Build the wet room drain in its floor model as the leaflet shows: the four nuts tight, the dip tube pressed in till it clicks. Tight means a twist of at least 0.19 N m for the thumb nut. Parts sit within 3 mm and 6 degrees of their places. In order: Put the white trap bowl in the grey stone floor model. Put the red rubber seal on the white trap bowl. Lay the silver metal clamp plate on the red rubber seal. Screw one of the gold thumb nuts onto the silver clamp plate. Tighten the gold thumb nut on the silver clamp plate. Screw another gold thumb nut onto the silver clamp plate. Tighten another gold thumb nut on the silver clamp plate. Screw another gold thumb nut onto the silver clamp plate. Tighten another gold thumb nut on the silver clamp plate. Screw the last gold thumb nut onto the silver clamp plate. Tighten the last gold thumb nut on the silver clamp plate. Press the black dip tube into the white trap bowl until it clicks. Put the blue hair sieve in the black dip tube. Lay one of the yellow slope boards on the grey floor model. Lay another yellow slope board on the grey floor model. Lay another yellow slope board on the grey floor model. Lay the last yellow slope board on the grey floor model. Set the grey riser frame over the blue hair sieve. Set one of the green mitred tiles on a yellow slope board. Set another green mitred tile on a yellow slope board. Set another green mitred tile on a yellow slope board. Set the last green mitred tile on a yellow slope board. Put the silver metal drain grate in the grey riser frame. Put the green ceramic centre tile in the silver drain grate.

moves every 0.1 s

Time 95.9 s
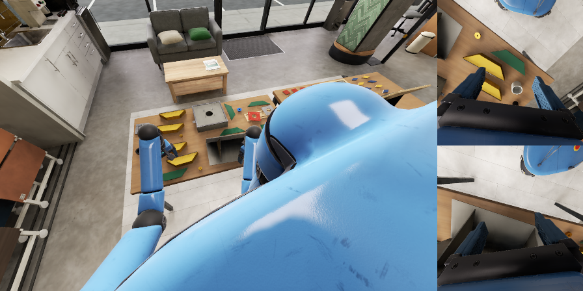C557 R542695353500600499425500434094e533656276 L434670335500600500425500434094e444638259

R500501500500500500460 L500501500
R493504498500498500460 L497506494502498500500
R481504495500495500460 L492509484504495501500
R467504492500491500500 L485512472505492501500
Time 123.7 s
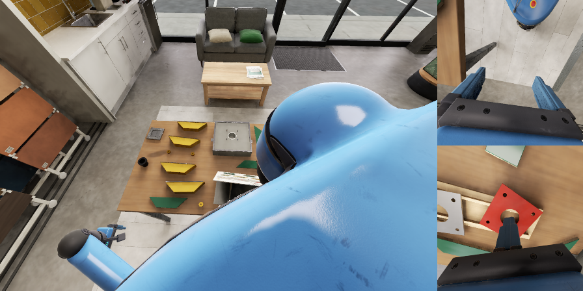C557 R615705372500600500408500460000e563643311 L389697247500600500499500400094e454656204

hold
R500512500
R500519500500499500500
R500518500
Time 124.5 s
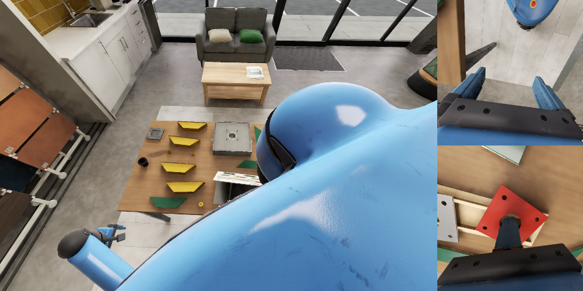C557 R615711372500600500409500459007e563643312 L389697248500600500499500400094e454656204

hold
L500504500
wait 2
R500502500
R500493500
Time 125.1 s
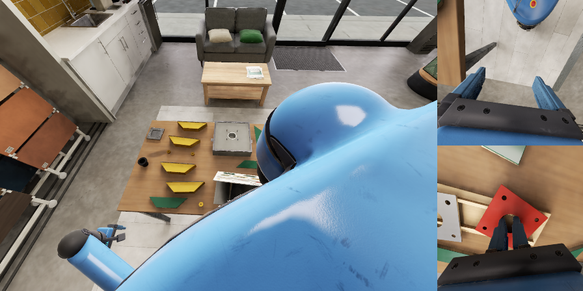C557 R615711372500600500409500459014e563643312 L389697247500600500499500400094e454656204

R501484500
R501484500
R500489500
R500495500
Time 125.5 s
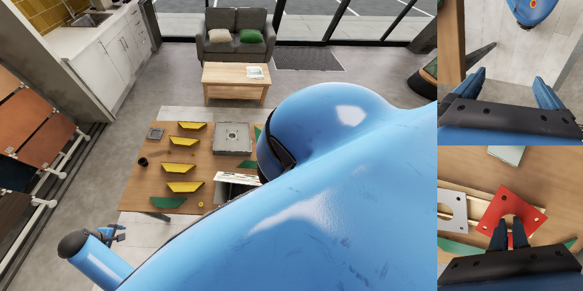C557 R615703372500600500409500459014e563643311 L389697247500600500499500400094e454656204

hold
hold
hold
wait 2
R501504500
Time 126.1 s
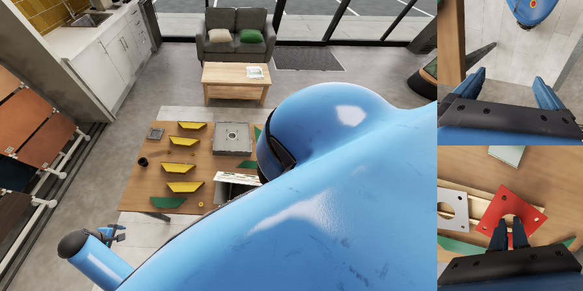C557 R615702372500600500409500459014e563643311 L389697247500600500499500400094e454656204

hold
hold
R500503500
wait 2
R489501507500499500500
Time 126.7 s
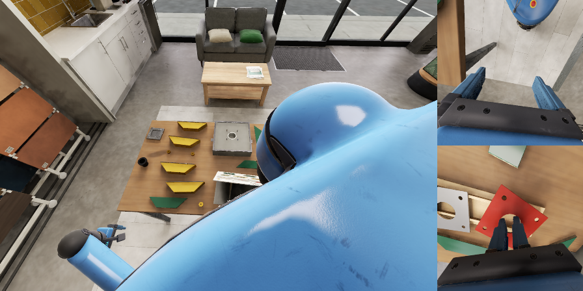C557 R615702372500600500409500459014e563643312 L389697247500600500499500400094e454656204

R478499516500498501500
R467497525499497500500
R460495530500497500500
R456494532500497500500
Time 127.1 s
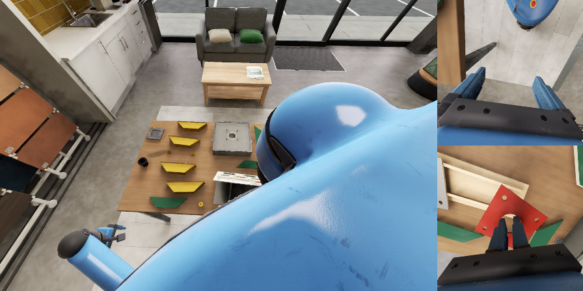C557 R600699384500600499411500455014e558643315 L389697247500600500499500400094e454656204

R455493532500497500500
R452493529500496501500
R451494525500495501500
R449495521500495500500
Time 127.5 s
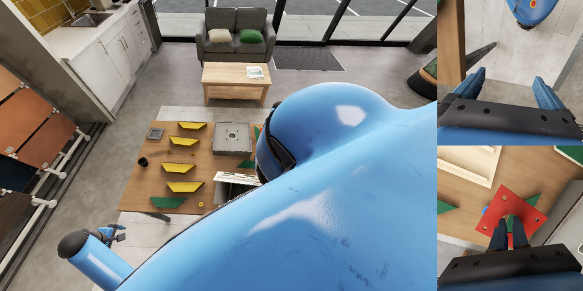C557 R578694396500600499414500449014e551642321 L389697247500600500499500400094e454656204

R447497516500495500500
R445498510501494500500
R444498505501494501500
R444498499500494501500
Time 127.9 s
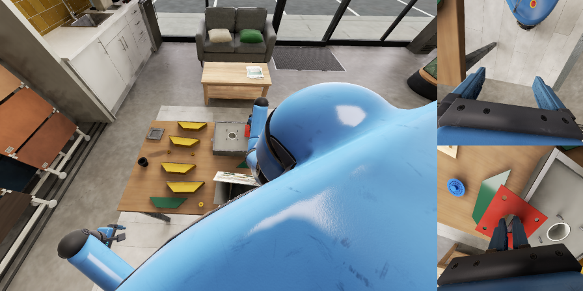C557 R554692400500600500418500442014e542643322 L389697247500600500499500400094e454656204

R444499496500494500500
R446500495500494500500
R450501495500494501500
R460503497500495501500
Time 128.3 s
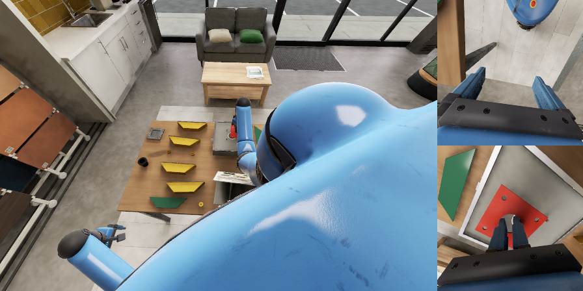C557 R530690398500600500424500435014e533645319 L389697247500600500499500400094e454656204

R470505498500496501500
R483510499
R492514499
R498511499
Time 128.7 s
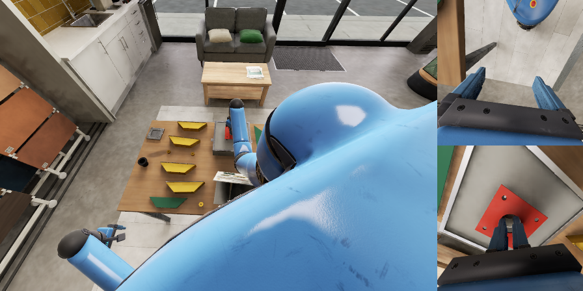C557 R523693398500600500426500433014e530645319 L389697247500600500499500400094e454656204

R500506500500499500500
hold
hold
R500505500500501500500
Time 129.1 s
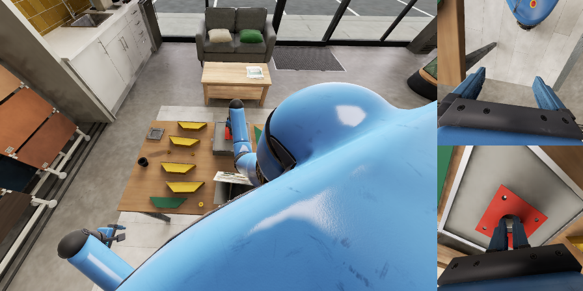C557 R524693398500600500426500432014e530645319 L389697247500600500499500400094e454656204

R499506500
hold
R500504500
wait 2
R500507500
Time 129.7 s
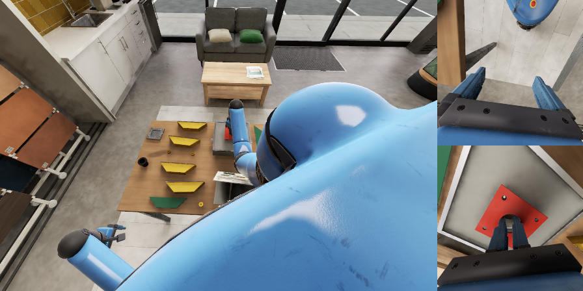C557 R523694398500600500426500433014e529645319 L389697247500600500499500400094e454656204

R500510500
R500510500
R500508499
R500506499
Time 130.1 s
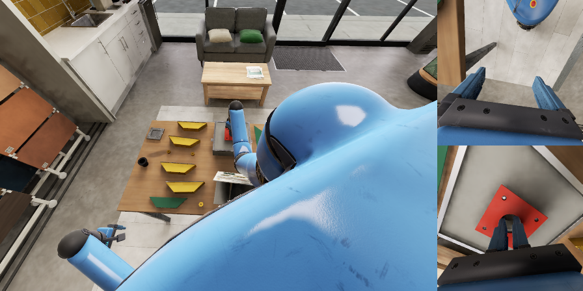C557 R523696398500600500426500433014e529645318 L389697247500600500499500400094e454656204

hold
hold
R501507500
R501511500
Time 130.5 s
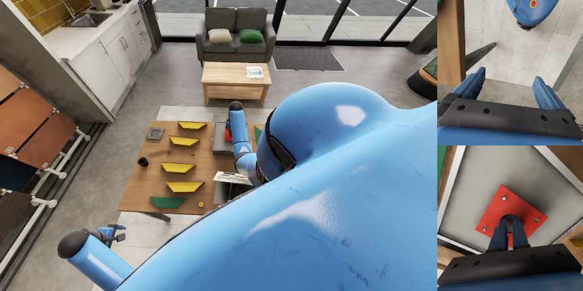C557 R523698398500600500426500433014e530646318 L389697247500600500499500400094e454656204

R500512500
R500511500
R500508500
hold
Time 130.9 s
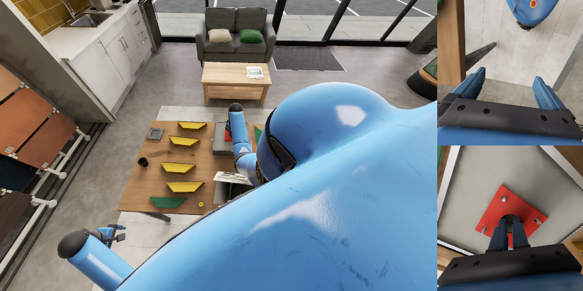C557 R523700398500600500426500433014e530646318 L389697247500600500499500400094e454656204

hold
R500505500500500500493
hold
hold
hold
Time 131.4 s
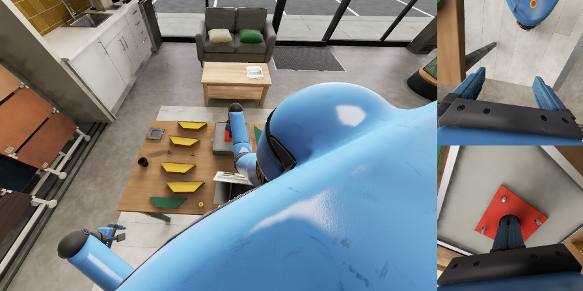C557 R523700398500600500426500433005e530646318 L389697247500600500499500400094e454656204

R500501500
R500491499
R501483500
R505485501
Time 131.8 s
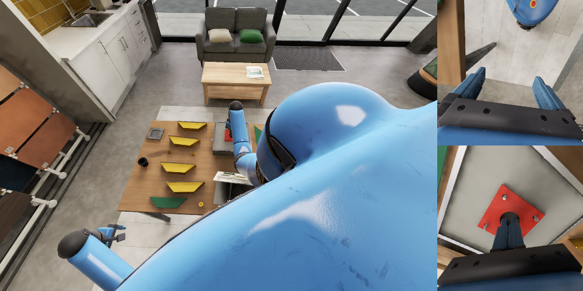C557 R524695398500600500426500433005e530645318 L389697247500600500499500400094e454656204

R511492503499502500495
R521499507500505500500
R531503511500507500500
R540503514500509500500
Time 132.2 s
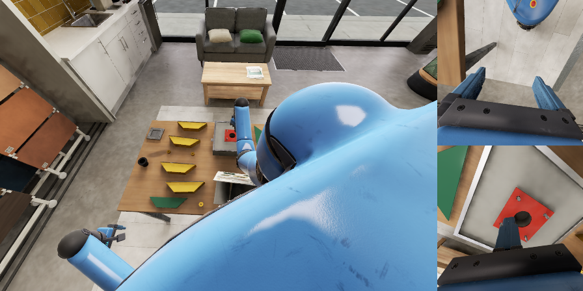C557 R533692401500600499422500438000e533644322 L389697247500600500499500400094e454656204

R544503514500510500500
R540504512500509500500
R531504510500507499500
R521503507500505499500
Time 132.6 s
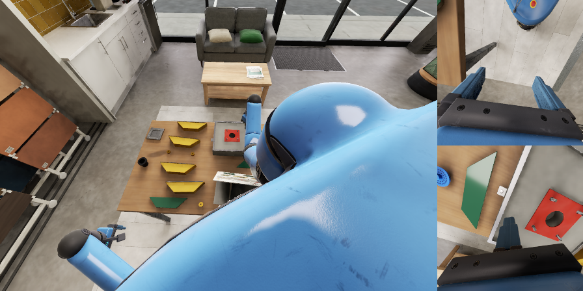C557 R549692406500600499414499449000e539640327 L389697247500600500499500400094e454656204

R513503504
R506504502500501500500
R502503501
hold
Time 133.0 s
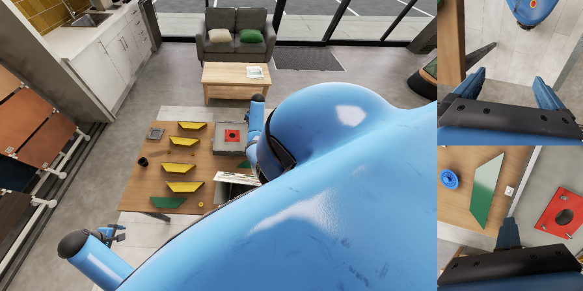C557 R553692407500600499413499451000e541639329 L389697247500600500499500400094e454656204

hold
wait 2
B499498496
B496493484
B491487468
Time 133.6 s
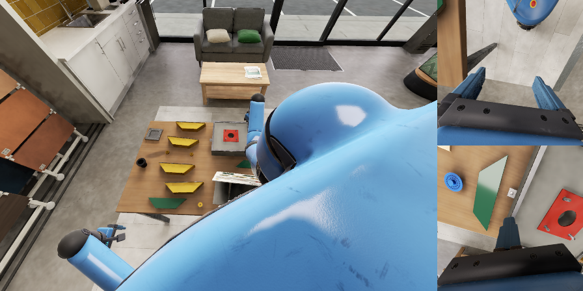C557 R554692408500600499413500451000e542639329 L390697248500600500499500400094e455656204

B486481454
B483476444
B481473437
B481473435
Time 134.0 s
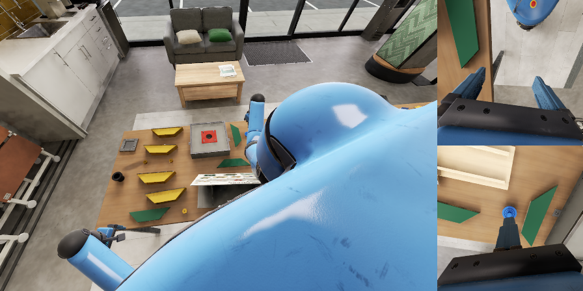C557 R553692407500600499413499451000e541639329 L389697247500600500499500400094e454656203

B481475437
B484478444
B487483455
B492489471
